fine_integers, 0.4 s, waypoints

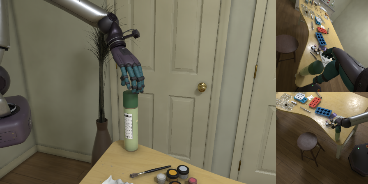R 488 -116 252, 0 0 -100, 18 -98 0, 88, tips 16 -5 125, 21 98 125, 3 98 125, -12 99 121, -27 96 107. Camera 185 -771 465, 43 85 -31, 89 -45 -1
48770,-11634,25201,-31280,-2770,-50,8777,1559,-484,12452,2080,9778,12544,347,9808,12546,-1246,9851,12129,-2711,9570,10662

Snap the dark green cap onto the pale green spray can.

48824,-11766,30331,-31275,-2775,-27,8792,1554,-534,12471,2076,9800,12539,351,9810,12549,-1242,9872,12126,-2774,9820,10547
